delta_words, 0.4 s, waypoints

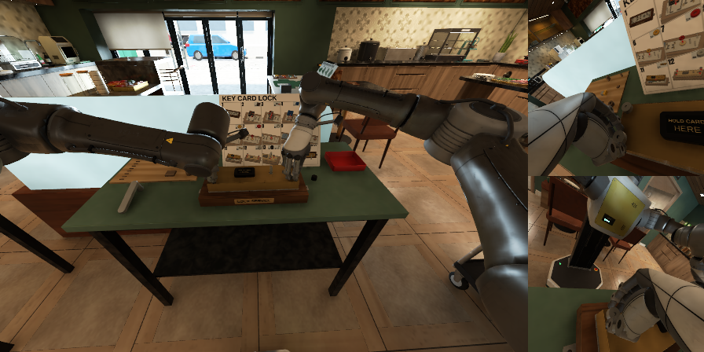R 103 348 457, 0 100 0, -56 0 -83, 16, tips 16 33 134, 26 65 135, 7 67 136, -11 46 60. L -171 348 442, 1 100 1, 67 0 -75, 17, tips 16 -34 134, 26 -67 135, 7 -66 135, -11 -47 60. Base. Camera 443, 0 62 79, 100 0 0

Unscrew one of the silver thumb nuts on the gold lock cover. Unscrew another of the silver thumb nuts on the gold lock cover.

R left 1 away 1 cw 1 close 13t500499500i501500500m501500500r500499501 L right 1 down 1 away 1 cw 1 tipleft 1 close 2t500501500i500500499m500499500r500501500 B500500500
